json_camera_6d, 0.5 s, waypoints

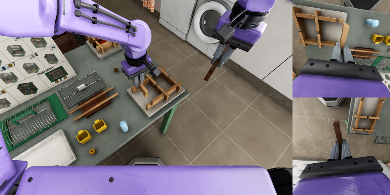R 219 -113 414, 0 50 87, -80 -52 30, 11. L -34 -63 556, 0 50 87, -82 49 -29, 11. Base. Head 0 60. Camera 632, 0 -50 -87
{"right": {"position": [0.219, -0.113, 0.414], "rotation": [-0.603, 0.691, -0.400, -0.798, -0.524, 0.298], "gripper": 0.011}, "left": {"position": [-0.034, -0.063, 0.556], "rotation": [0.567, 0.714, -0.412, -0.824, 0.489, -0.287], "gripper": 0.011}, "base": [0.000, 0.000, 0.000], "head": [-0.001, 1.050]}

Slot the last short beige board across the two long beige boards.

{"right": {"position": [0.219, -0.113, 0.414], "rotation": [-0.602, 0.691, -0.399, -0.798, -0.524, 0.298], "gripper": 0.000}, "left": {"position": [-0.002, -0.026, 0.614], "rotation": [0.614, 0.685, -0.393, -0.789, 0.535, -0.300], "gripper": 0.000}, "base": [0.000, 0.000, 0.000], "head": [0.000, 1.050]}
